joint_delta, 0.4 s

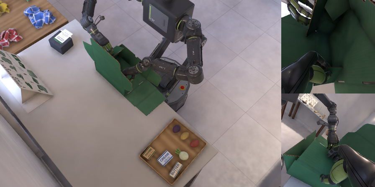R joints 70 58 -70 105 123 -58 -55, 425 -128 918, 0 30 -95, 1 95 30, 63, tips 15 11 124, 21 87 125, 4 90 125, -12 83 122, -28 86 110. L joints 90 48 -108 123 37 -46 23, 466 101 842, 44 17 -88, -40 92 -2, 0, tips 15 -40 123, 20 -52 126, 3 -50 124, -12 -49 121, -28 -48 109. Torso joints 346. Base. Camera 1149 892 2506, -36 -35 -87, -72 70 1

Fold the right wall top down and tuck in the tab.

R500499499501498500502497t500500500i500499500m500495501r500500500 L507500499502517496495500t501488496i500507498m501503499r500501499l501500500
